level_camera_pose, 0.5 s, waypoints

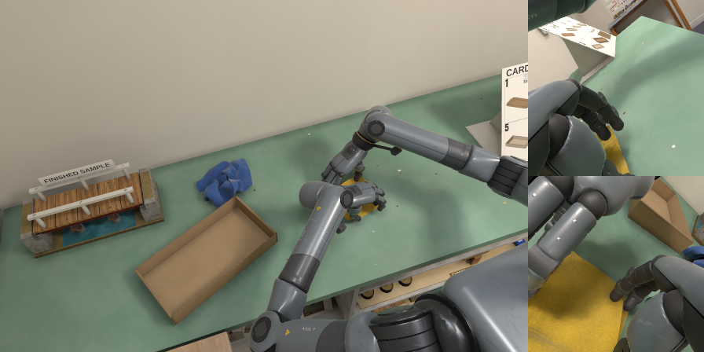R 175 1007 781, 0 100 0, -87 0 -49, 66, tips 17 5 123, 27 88 125, 6 88 125, -16 88 121. L 225 1000 674, 28 95 13, -87 31 -40, 50, tips 17 -14 124, 27 -80 124, 6 -80 124, -16 -80 121. Camera 1027, -5 77 63, 100 7 0
R544752445500600500413500451066t500500500i500500500m500500500r500500500 L556750419528595513413531460050t500500500i500500500m500500500r500500500

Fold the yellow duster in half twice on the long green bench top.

R544753445500600500413500451066m500499500 L556751419528595513413531460050
